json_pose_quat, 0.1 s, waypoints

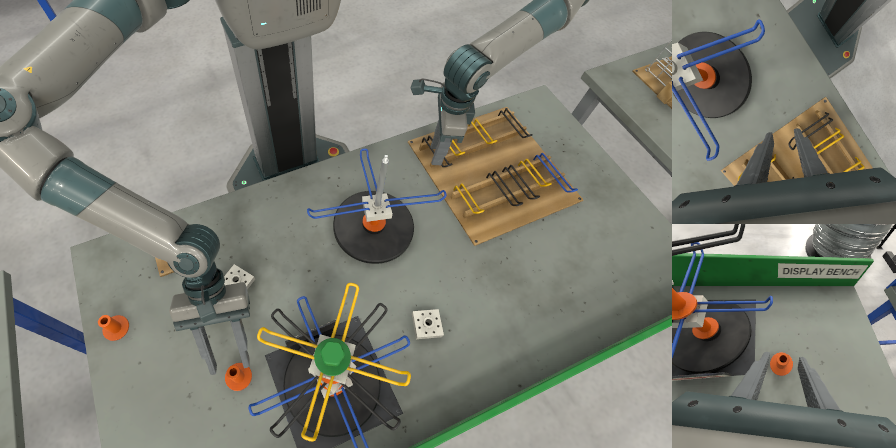R 749 -384 80, 53 -11 -84, -21 -98 0, 52. L 478 230 103, -1 -1 -100, -89 46 0, 38. Base. Camera 975 -266 944, -43 20 -88, 40 92 1
{"right": {"position": [0.749, -0.384, 0.080], "rotation": [0.029, 0.954, -0.101, 0.282], "gripper": 0.052}, "left": {"position": [0.478, 0.230, 0.103], "rotation": [0.005, 0.518, -0.856, 0.001], "gripper": 0.038}, "base": [0.000, 0.000, 0.000]}

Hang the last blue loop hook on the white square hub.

{"left": {"position": [0.500, 0.320, 0.093], "rotation": [0.000, 0.740, -0.673, -0.001]}}
